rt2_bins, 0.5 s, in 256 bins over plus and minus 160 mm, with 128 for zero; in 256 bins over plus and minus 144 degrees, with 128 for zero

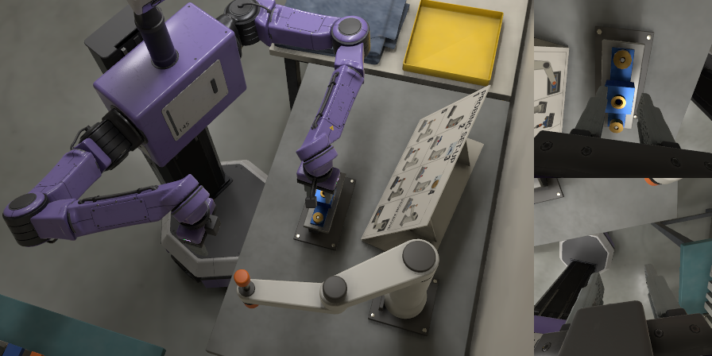R 424 -247 1138, 0 0 -100, 42 -91 0, 56. L 491 53 976, 1 0 -100, -94 -34 -1, 40. Base. Camera 950 -423 2361, -38 27 -89, 73 68 -10

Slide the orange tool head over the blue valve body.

0 205 120 191 128 128 128 104 76 208 168 128 128 146 146 128 128 128
